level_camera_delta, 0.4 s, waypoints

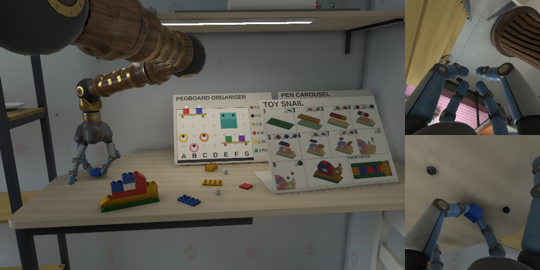R -383 349 988, 0 100 0, -97 0 25, 25, tips 0 -21 178, 139 0 163, 0 23 178, -138 0 164. L -801 79 757, 0 100 0, 99 0 -17, 30, tips 0 25 178, 25 0 178, 0 -25 178, -25 0 178. Camera 374, 0 23 97, 100 2 0

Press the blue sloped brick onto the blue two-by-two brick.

R508451487500506500485t500520487i487500508m500469480r511500507 L500500500500500500501i500500500m500500500r500500500
